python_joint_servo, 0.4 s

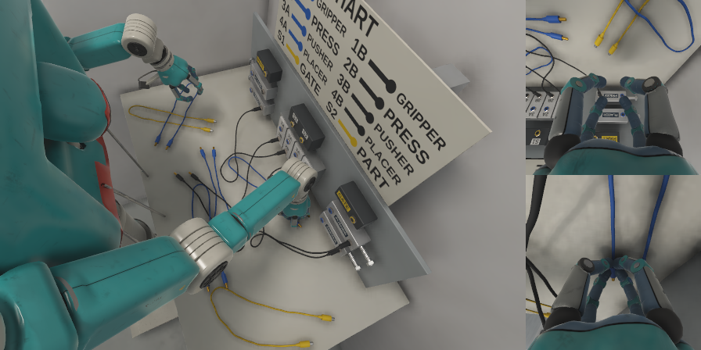R joints 33 -7 -10 49 -9 -81 48, 483 -154 16, 6 -16 -98, 90 -41 12, 9, tips 0 -9 123, 8 0 122, 0 13 124, -14 0 124. L joints -9 26 -18 132 11 -91 -17, 332 280 162, 43 -1 -90, -64 70 -31, 31, tips 0 22 123, 22 0 123, 0 -22 123, -22 0 123. Torso joints 681. Base. Camera 237 -331 764, 26 40 -88, 91 -40 9
right.servo_j([0.576, -0.126, -0.170, 0.856, -0.149, -1.411, 0.832])
right.gripper.move(0.009)
right.move_thumb(0.000, -0.009, 0.123)
right.move_index(0.008, 0.000, 0.122)
right.move_middle(0.000, 0.013, 0.124)
right.move_ring(-0.014, 0.000, 0.124)
left.servo_j([-0.153, 0.451, -0.315, 2.312, 0.196, -1.587, -0.297])
left.gripper.move(0.031)
left.move_thumb(0.000, 0.022, 0.123)
left.move_index(0.022, 0.000, 0.123)
left.move_middle(0.000, -0.022, 0.123)
left.move_ring(-0.022, 0.000, 0.123)
torso.move(0.681)
base.move(0.000, 0.000, 0.000)

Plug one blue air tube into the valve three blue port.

right.servo_j([0.567, -0.127, -0.175, 0.891, -0.150, -1.437, 0.821])
right.gripper.move(0.000)
right.move_thumb(0.000, 0.001, 0.116)
right.move_index(-0.008, 0.000, 0.112)
right.move_middle(0.000, -0.007, 0.112)
right.move_ring(0.005, 0.000, 0.113)
left.move_thumb(0.000, 0.023, 0.123)
